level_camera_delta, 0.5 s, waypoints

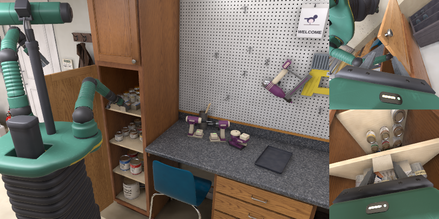R -354 797 1939, 36 69 62, -86 0 50, 55. L -826 354 1665, 57 82 6, -9 0 100, 57. Base. Camera 1989, -1 39 92, 100 2 0

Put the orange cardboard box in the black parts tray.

R442471370501496500495 L500500499 B500500500
